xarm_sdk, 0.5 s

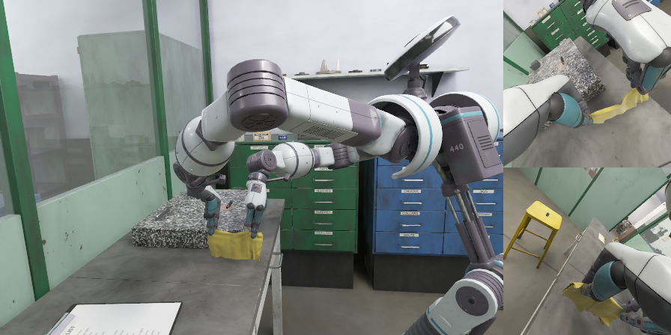R 392 460 963, 5 19 -98, -70 71 10, 0, tips 21 47 154, 26 66 156, 9 56 79. L 492 561 969, -8 8 -99, -68 72 11, 0, tips 22 -53 154, 25 -73 156, 9 -56 79. Camera -533 1104 1401, 80 -56 -19, -58 -81 -4
right.set_servo_cartesian([392.0, 459.6, 962.7, 174.1, 9.8, -136.3])
right.set_gripper_position(0)
right.move_thumb(21.4, 47.4, 153.7)
right.move_index(25.8, 66.2, 155.6)
right.move_middle(8.7, 55.5, 78.7)
left.set_servo_cartesian([492.2, 560.5, 969.3, 173.8, -0.3, -136.6])
left.set_gripper_position(0)
left.move_thumb(21.7, -53.0, 154.3)
left.move_index(24.5, -72.6, 156.3)
left.move_middle(9.0, -55.8, 78.6)

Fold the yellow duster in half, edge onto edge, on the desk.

right.set_servo_cartesian([370.1, 483.0, 952.8, 167.6, 9.8, -136.4])
right.move_thumb(22.2, 61.3, 149.5)
right.move_index(26.9, 51.0, 150.0)
right.move_middle(8.7, 55.3, 78.9)
left.set_servo_cartesian([470.6, 579.0, 984.8, 173.6, -0.5, -136.6])
left.set_gripper_position(2)
left.move_thumb(22.2, -67.9, 149.5)
left.move_index(26.0, -56.4, 151.2)
left.move_middle(9.0, -55.8, 78.5)
